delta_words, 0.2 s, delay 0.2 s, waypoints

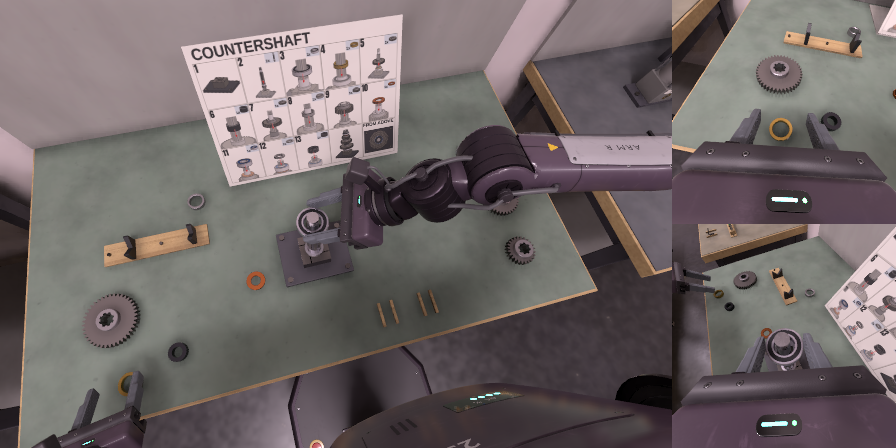R -12 525 201, -77 64 3, 5 2 100, 54. L -355 665 -65, -28 64 71, 93 0 37, 65. Base. Camera 1577, 4 94 35, 100 -5 0

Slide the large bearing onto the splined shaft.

R right 1 down 11 near 1 tipaway 0 close 10 L right 0 tipaway 0 B500500500
